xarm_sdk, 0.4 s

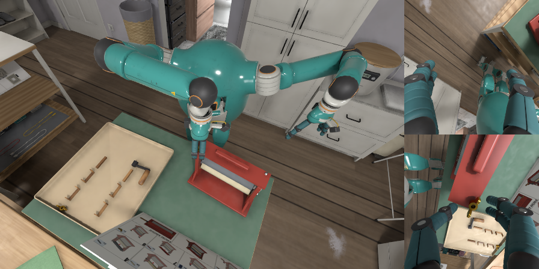R 437 24 239, 0 0 -100, 99 16 0, 52, tips 0 -35 145, 12 34 146, -12 34 146. L 240 420 182, 0 0 -100, 42 -91 0, 126, tips 0 75 145, 12 -74 147, -12 -74 147. Base. Camera 777 82 782, -58 -9 -81, -21 98 5
right.set_servo_cartesian([436.9, 24.1, 238.8, 179.9, -0.1, 98.9])
right.set_gripper_position(351)
right.move_thumb(0.0, -34.8, 145.4)
right.move_index(11.5, 34.4, 146.3)
right.move_middle(-11.5, 34.3, 146.5)
left.set_servo_cartesian([240.0, 420.0, 182.3, 179.9, 0.0, 25.1])
left.set_gripper_position(850)
left.move_thumb(0.0, 75.1, 145.4)
left.move_index(11.5, -74.1, 146.5)
left.move_middle(-11.5, -74.1, 146.5)
base.move(0.0, 0.0, 0.0)

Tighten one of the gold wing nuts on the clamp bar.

right.set_servo_cartesian([437.9, 21.7, 237.9, 180.1, 0.0, 148.3])
right.set_gripper_position(355)
right.move_thumb(0.0, -34.7, 145.1)
right.move_index(11.5, 34.9, 146.5)
right.move_middle(-11.5, 34.4, 146.4)
left.set_servo_cartesian([240.0, 420.1, 182.0, 179.9, 0.0, 25.1])
base.move(-0.1, 0.0, 0.0)
